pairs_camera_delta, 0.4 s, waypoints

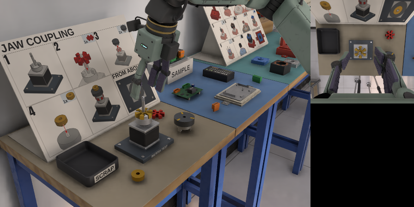R -21 -39 765, -21 78 60, 64 -35 68, 62. Camera 1322, -1 -89 -45

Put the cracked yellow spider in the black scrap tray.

position x=-5 y=+50 z=+20 rotation rx=+0.0 ry=-0.2 rz=+0.3
